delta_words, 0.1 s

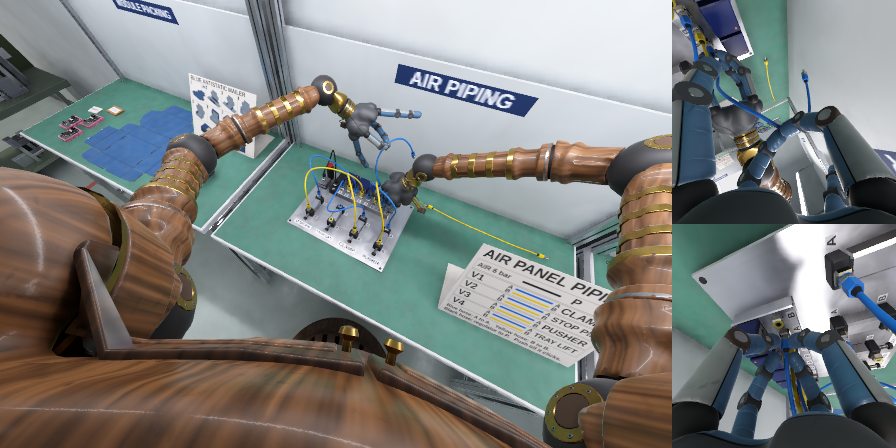R 208 778 565, -23 94 25, -96 -25 7, 23, tips 0 -21 178, 21 0 179, 0 21 179, -21 0 179. L 187 562 659, 79 60 -12, 4 16 99, 0, tips 0 7 163, 116 0 177, -1 -10 165, -129 0 171. Base. Camera 872, 0 86 50, 100 0 0

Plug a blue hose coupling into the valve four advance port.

R right 14 up 12 near 5 tipaway 0 open 1t500500500i500500500m500500500r500500500 L right 0t500482482i500500500m501529472r500500500 B500500500
